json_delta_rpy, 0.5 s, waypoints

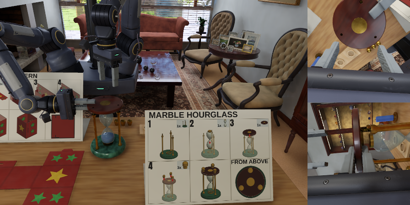R 475 100 208, -9 100 0, -1 0 -100, 12. L 456 164 303, 0 0 -100, -69 -72 0, 72. Base. Camera 1221 332 615, -89 0 -46, -2 100 3

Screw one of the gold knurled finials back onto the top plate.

{"right": {"position": {"x": 0.2, "y": -0.1, "z": -3.1}, "rotation": {"roll": -0.3, "pitch": -0.2, "yaw": -0.4}, "grip": 0.00}, "left": {"position": {"x": -0.1, "y": -0.6, "z": -0.1}, "rotation": {"roll": -0.2, "pitch": -0.2, "yaw": 0.1}}, "base": {"forward": -0.2, "left": -0.2, "turn_left": 0.0}}
